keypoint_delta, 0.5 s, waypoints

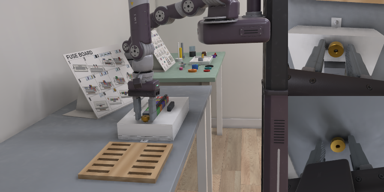R -87 409 2002, 0 100 0, 30 0 95, 48. L -17 349 1210, -1 100 0, -92 -1 38, 41. Base. Camera 427, -1 22 97, 100 6 0

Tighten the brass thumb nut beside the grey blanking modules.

R500500500500500500500500500 L500500500517501493484500507 B500500500
